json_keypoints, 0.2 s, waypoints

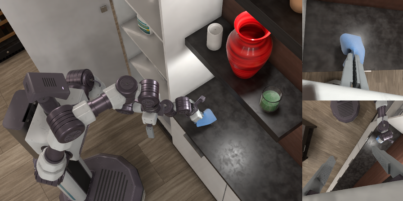R 445 32 677, 0 0 -100, 0 100 0, 104. L 598 352 149, 40 26 -88, 54 -84 0, 4. Camera 685 -598 2037, -17 46 -87, 98 19 -9
{"right": {"points": [445.4, 32.1, 797.0, 445.1, -30.2, 677.1, 445.0, 93.8, 676.9]}, "left": {"points": [550.6, 321.0, 254.5, 604.5, 341.7, 148.7, 591.7, 361.6, 148.7]}}

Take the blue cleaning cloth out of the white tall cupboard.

{"right": {"points": [445.2, 31.7, 796.8, 445.1, -30.5, 676.9, 445.0, 93.5, 676.8]}, "left": {"points": [550.6, 322.9, 253.3, 603.5, 345.1, 147.5, 592.7, 361.9, 147.5]}}
